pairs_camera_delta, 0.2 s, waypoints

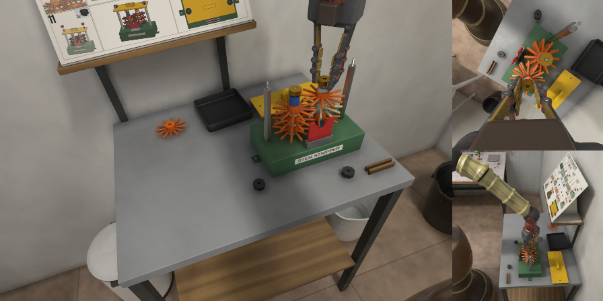R 221 -167 618, 11 70 70, -80 -35 48, 26. Base. Camera 545, -11 -70 -71

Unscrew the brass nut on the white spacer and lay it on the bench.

position x=+0 y=-1 z=+0 rotation rx=-3.2 ry=-19.9 rz=-20.1 grip=+15 | base forward=+0 left=+0 turn_left=+0.0
